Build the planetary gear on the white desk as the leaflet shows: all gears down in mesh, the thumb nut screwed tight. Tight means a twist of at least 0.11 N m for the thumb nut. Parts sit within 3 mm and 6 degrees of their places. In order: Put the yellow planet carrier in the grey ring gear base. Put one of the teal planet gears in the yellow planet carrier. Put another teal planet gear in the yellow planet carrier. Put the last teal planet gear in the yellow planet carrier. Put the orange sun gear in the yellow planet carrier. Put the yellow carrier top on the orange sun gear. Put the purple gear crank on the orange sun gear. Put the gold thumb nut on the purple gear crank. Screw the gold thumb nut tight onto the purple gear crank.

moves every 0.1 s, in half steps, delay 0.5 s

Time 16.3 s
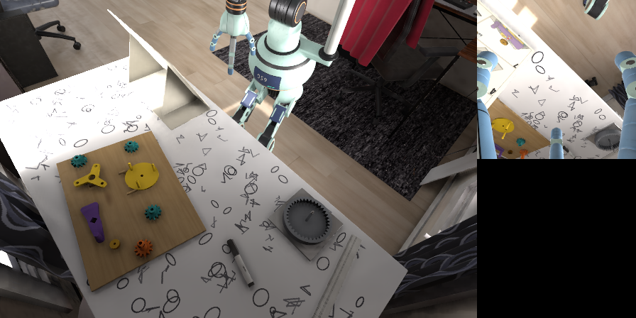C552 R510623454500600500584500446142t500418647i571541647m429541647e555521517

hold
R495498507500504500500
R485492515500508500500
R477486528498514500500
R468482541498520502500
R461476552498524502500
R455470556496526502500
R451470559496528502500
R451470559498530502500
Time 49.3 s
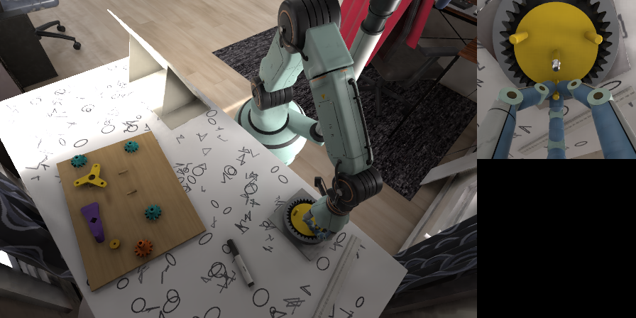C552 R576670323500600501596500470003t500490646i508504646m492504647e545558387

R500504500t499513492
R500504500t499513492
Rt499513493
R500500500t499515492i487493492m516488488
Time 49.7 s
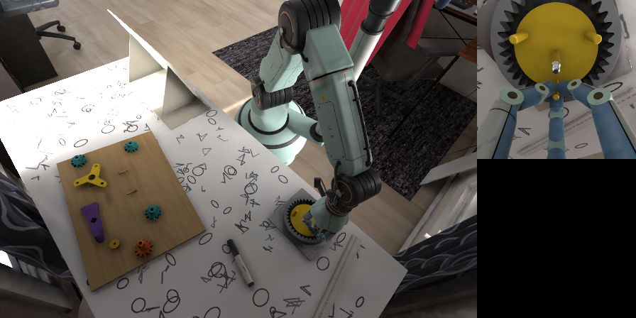C552 R575671323500600501595500470003t500490647i508504646m492505647e545559386

Rt499516491i486492491m517487487
Rt499516491
Rt499516491
Rt499516491
Rt499516491
Rt499514492i487493492m515488489
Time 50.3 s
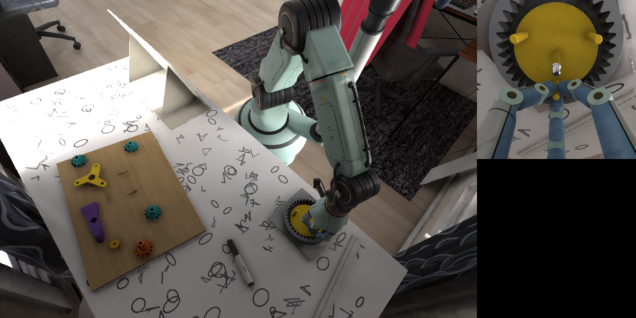C552 R575672323500600501595500470003t500490647i508504646m492505647e545559386

Rt499507497i494497497m507494496
Rt500499500i501500500m499500500
Rt500497500i502501500m498501500
Rt500496500i504502500m496502500
Rt500490500i509505500m491505500
Rt500492500i508505500m491505499
Rt500495500m494503500
Ri502502500m498501500
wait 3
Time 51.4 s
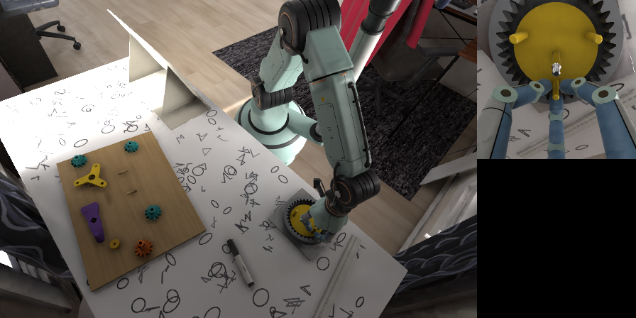C552 R575672323500600501595500470017t500482647i514507646m486508647e545559386

R500486500t500498500i502501500m498501500
R500468500t500494500i505503500m495503500
R498450498i506503500m495503500
R492440499t500495500m496503500
R476444502500498500500t500496500i504502500m496503500
R456456506m497502500
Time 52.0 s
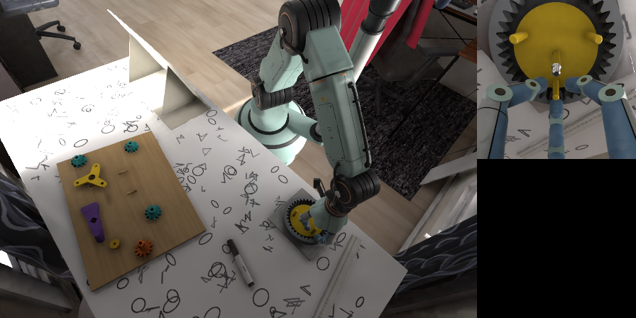C552 R575672323500600501595500470024t500480647i517510646m482510647e545559386

R434478508
R419494510
R413502510500498500500
R413502510
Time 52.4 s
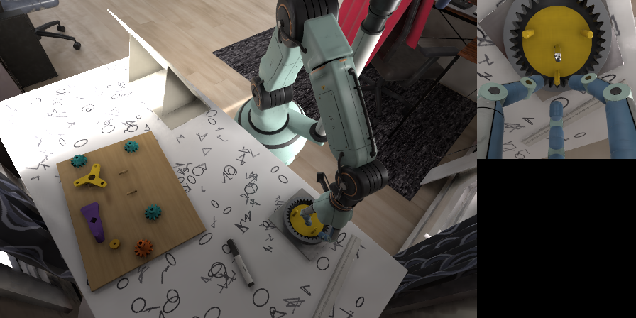C552 R575662322500600501595500470036t500474647i522513646m478513647e543556391

R411502510
R409504511500498502500
R407502511
R409500511
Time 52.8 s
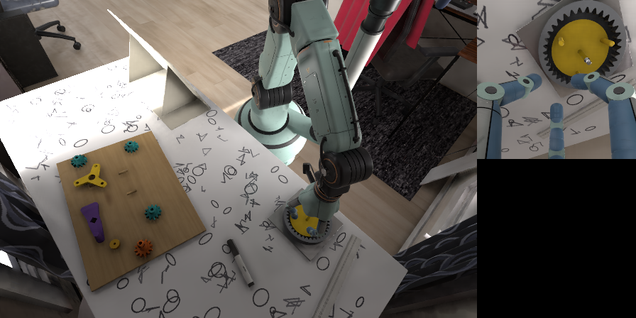C552 R561656324501600500596500471042t500471647i525514646m475515647e538554397

R411502510
R413504510500498502500
R413504510
R410502508
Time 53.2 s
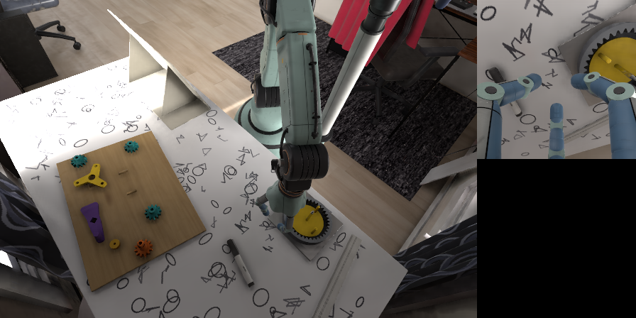C552 R542657326501600500596499473042t500471647i525514646m475515647e534552402

R408502509
R411504510500498502500
R411504512
R411502512
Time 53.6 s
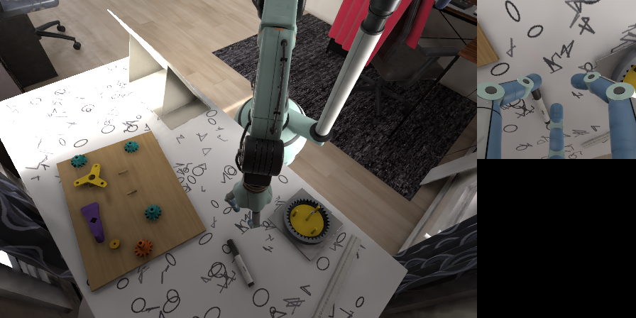C552 R522658328501600500596499473042t500471647i525514646m475515647e531552403

R409502513500498502500
R409502511
R409500511
R409500511
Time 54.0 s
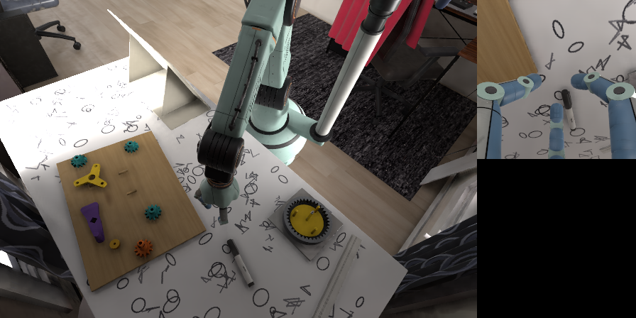C552 R502658330501600500597499474042t500471647i525514646m475515647e528553401

R411504512500498502500
R417512510
R436522506
R458532504
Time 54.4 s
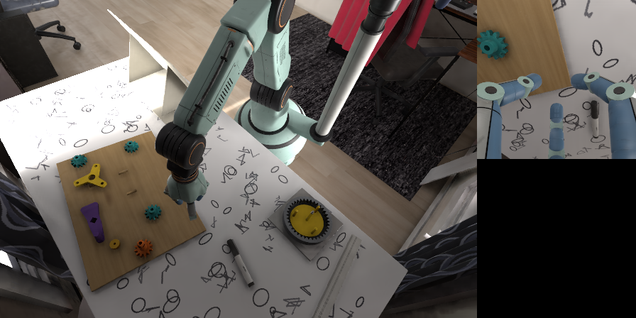C552 R483659333501600500597499476042t500471647i525514646m475515647e523556398

R478538502
R494536499
R500520498
hold
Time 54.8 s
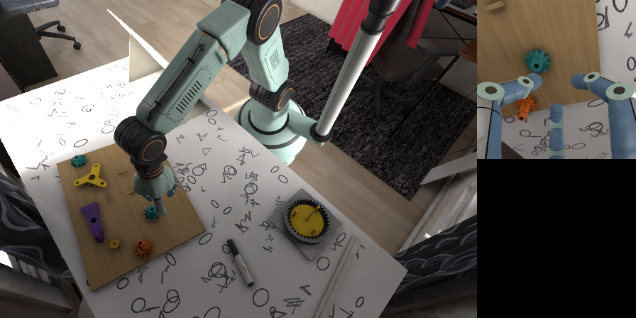C552 R463660335501600500597499476042t500471647i525514646m475515647e515560394

hold
hold
R500508500
R500514502
